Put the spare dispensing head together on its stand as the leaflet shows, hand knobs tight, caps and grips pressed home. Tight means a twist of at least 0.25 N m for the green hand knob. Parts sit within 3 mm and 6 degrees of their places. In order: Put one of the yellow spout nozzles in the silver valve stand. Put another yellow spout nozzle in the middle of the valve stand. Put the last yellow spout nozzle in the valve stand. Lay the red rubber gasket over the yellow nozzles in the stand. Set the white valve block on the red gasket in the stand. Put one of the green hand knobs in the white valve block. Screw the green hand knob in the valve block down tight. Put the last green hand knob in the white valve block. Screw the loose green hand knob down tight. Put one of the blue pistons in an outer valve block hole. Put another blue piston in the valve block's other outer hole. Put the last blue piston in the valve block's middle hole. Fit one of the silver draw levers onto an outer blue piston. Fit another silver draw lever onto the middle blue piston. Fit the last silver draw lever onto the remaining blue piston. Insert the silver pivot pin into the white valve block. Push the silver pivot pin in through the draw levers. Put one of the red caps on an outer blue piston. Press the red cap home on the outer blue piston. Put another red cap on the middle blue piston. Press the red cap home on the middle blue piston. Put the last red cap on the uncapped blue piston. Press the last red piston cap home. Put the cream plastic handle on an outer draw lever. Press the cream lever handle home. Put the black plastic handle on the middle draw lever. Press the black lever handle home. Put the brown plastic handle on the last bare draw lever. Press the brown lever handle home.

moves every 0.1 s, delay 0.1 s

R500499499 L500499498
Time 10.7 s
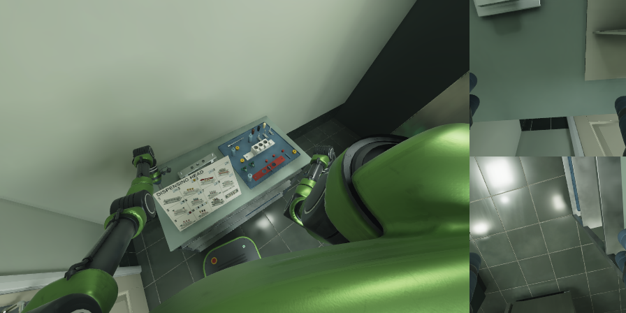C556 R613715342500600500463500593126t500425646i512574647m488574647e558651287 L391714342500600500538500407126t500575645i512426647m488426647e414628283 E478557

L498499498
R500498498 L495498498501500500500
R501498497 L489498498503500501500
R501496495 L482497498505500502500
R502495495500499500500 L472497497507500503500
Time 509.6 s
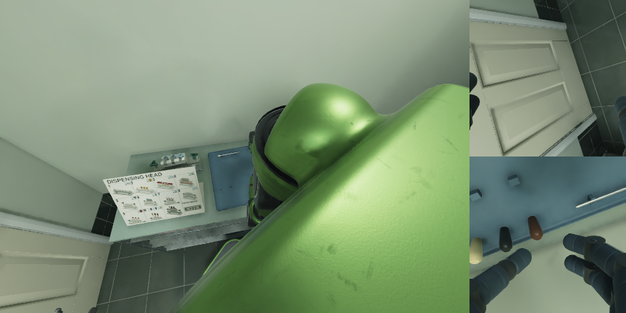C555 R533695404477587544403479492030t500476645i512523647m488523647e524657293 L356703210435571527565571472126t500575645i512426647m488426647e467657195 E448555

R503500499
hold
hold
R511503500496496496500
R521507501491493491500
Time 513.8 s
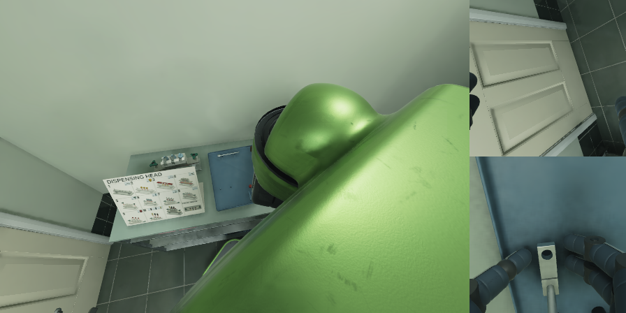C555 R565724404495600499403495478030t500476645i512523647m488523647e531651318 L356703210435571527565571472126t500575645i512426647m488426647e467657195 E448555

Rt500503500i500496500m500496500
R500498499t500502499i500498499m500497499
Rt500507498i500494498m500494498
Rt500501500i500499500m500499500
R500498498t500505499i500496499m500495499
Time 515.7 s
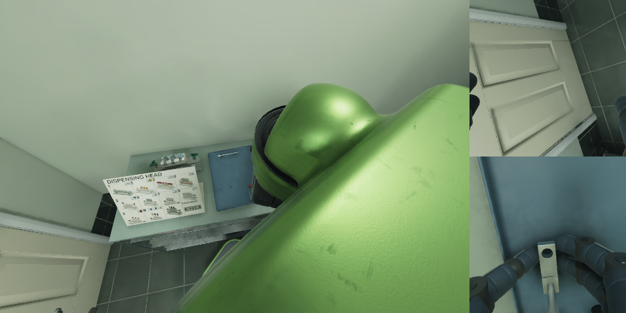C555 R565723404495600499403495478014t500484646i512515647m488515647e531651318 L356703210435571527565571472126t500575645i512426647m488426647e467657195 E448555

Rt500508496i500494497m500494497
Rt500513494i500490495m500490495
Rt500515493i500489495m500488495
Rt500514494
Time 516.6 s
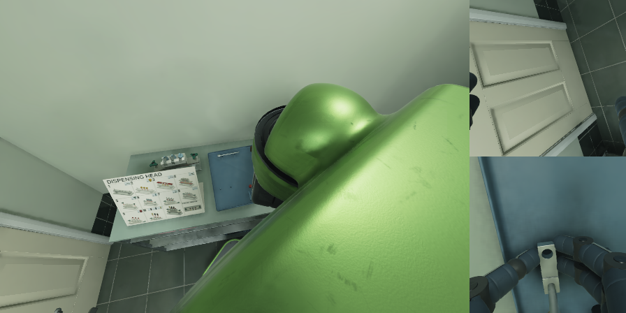C555 R565723404495600499403495478011t500486644i512513646m488514646e531651317 L356703210435571527565571472126t500575645i512426647m488426647e467657195 E448555

R500481498507500498500
R500471498511501498500
R500458498515501498500
R498451498518503498500
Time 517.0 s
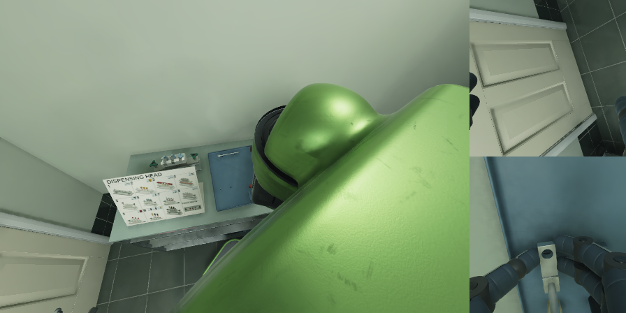C555 R565717404497600507402499478011t500486644i512513646m488514646e530653310 L356703209435571527565571472126t500575645i512426647m488426647e467657195 E448555

R498452498519506500500
R497459497519509503500
R496468497519511507500
R494473496518512509500
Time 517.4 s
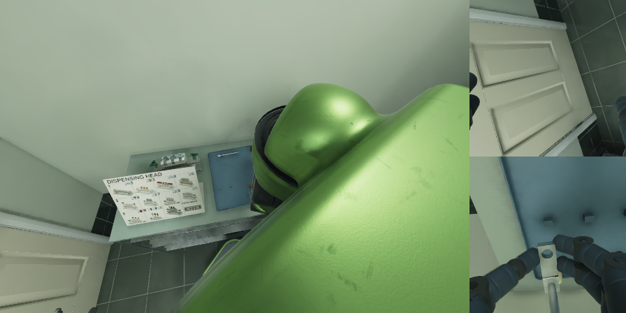C555 R564702404498596528401503485011t500486644i512513646m488514646e528656301 L356703210435571527565571472126t500575645i512426647m488426647e467657195 E448555

R492476496517513510500
R489477496516513511500
R485480497516513512500
R481483497515513513500
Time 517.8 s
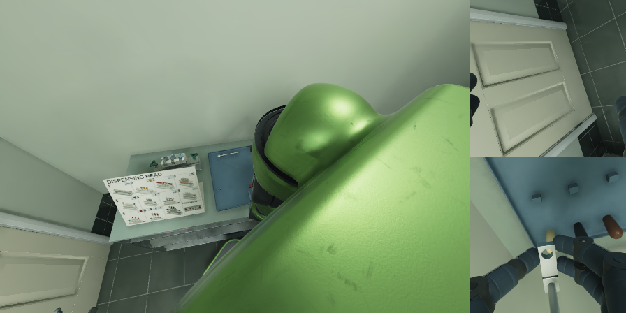C555 R561695404493588547400493499011t500486644i512513646m488514646e526657294 L356703210435571527565571472126t500575645i512426647m488426647e467657195 E448555

R476487497515512514500
R474489498514512515500
R472491498513511516500
R471492499512511517500
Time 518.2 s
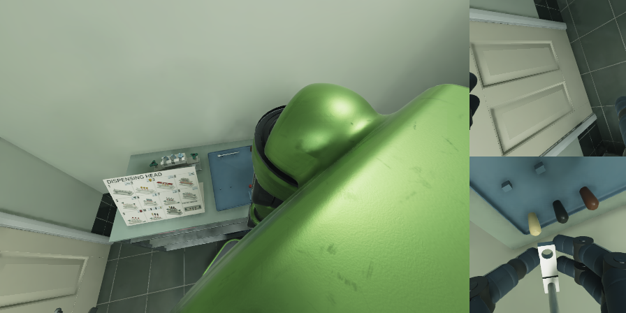C555 R553690404488578562403477511011t500486644i512513646m488514646e524658287 L356703210435571527565571472126t500575645i512426647m488426647e467657195 E448555

R470493499511512518500
R470493498510512518500
R470493498510512518500
R471492497509512518500
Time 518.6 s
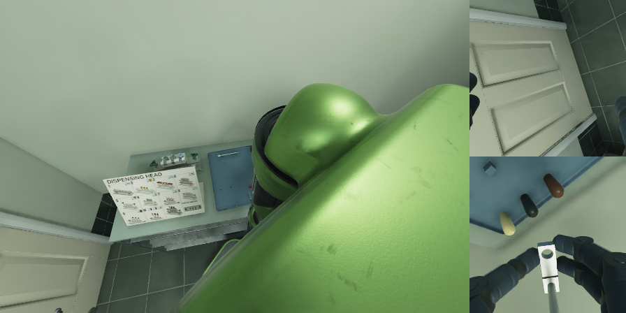C555 R543688404483566573412457519011t500486644i512513646m488514646e523658282 L356703210435571527565571472126t500575645i512426647m488426647e467657195 E448555

R470493498508512519500
R471493498508512519500
R471494498507512519500
R471494498506512519500
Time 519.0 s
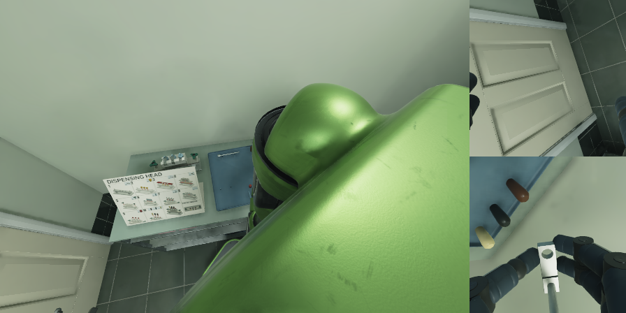C555 R533685404481555581426437526011t500486644i512513646m488514646e523658278 L356703210435571527565571472126t500575645i512426647m488426647e467657195 E448555

R472494498505512520500
R472494498505512520500
R472493498504512520500
R472493498503512520500
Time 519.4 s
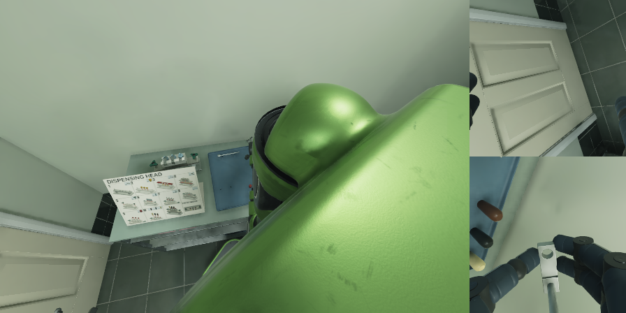C555 R524684404482546587446422531011t500486644i512513646m488513646e523658275 L356703210435571527565571472126t500575645i512426647m488426647e467657195 E448555

R472492498502512520500
R472492498502512520500
R472492498501512520500
R472492499501512520500t500512495i500489495m500488495
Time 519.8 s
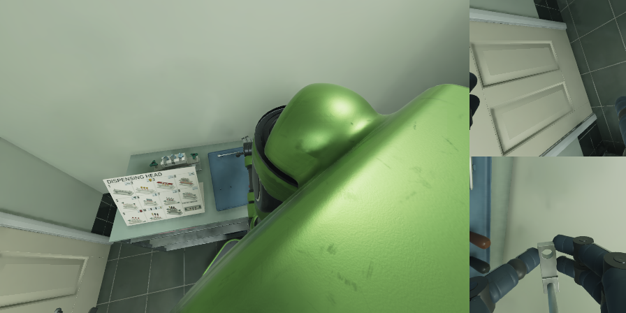C555 R514681404485540590469411534010t500486644i512513646m488513646e524658274 L356703210435571527565571472126t500575645i512426647m488426647e467657195 E448555

R471491499500512520500
R472490499499512520500
R472491499498512520500
R472493499497512520500
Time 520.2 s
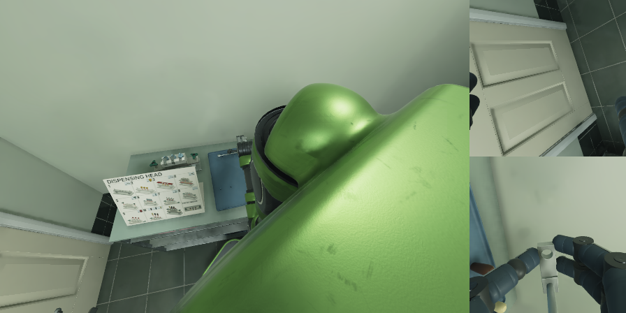C555 R505678403490537592495407537010t500485645i512513646m488513646e525658275 L356703210435571527565571472126t500575645i512426647m488426647e467657195 E448555

R471494500497512520500
R471493500496512520500
R472493500495512519500
R472492500494512519500
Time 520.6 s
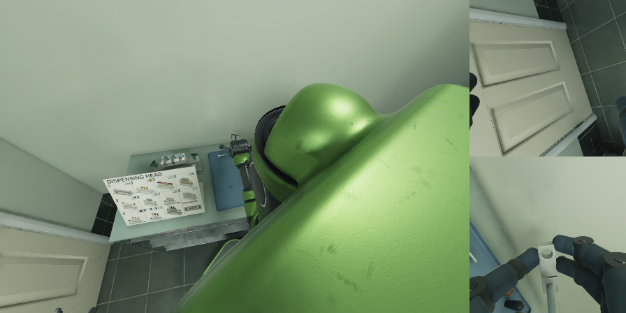C555 R495676404494539592521411539010t500485645i512513646m488513646e525658279 L356703210435571527565571472126t500575645i512426647m488426647e467657195 E448555

R472493499494512519500
R472493499493512519500
R471493497492512519500
R471493496491511518500
